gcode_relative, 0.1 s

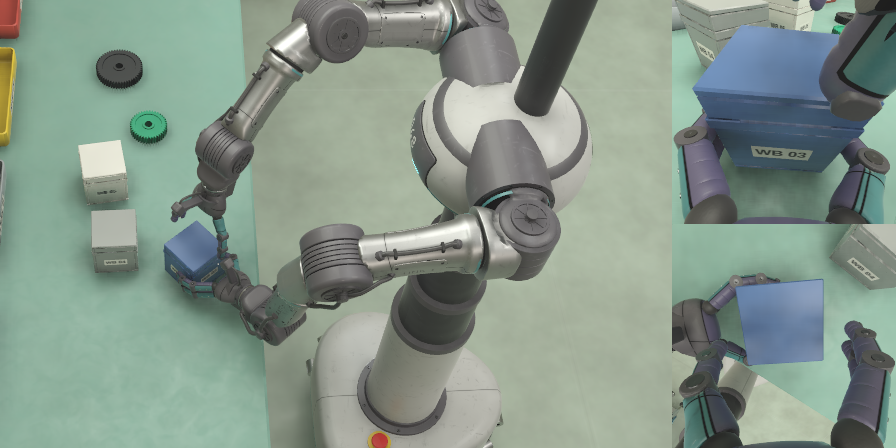R 423 23 95, 19 17 -97, 65 -76 0, 82, tips 0 -47 96, 8 46 97, -8 46 97. L 422 40 32, 63 -72 -31, -75 -66 0, 60, tips 0 36 96, 8 -36 97, -8 -36 97. Camera 460 884 1415, -15 -55 -82, -99 10 12

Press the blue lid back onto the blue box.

T1 G91 G1 X-8.2 Y-14.9 Z16.6 A0.0 B0.0 C0.0 S82.2
T2 G91 G1 X0.3 Y0.4 Z2.6 A0.0 B0.0 C0.0 S45.2
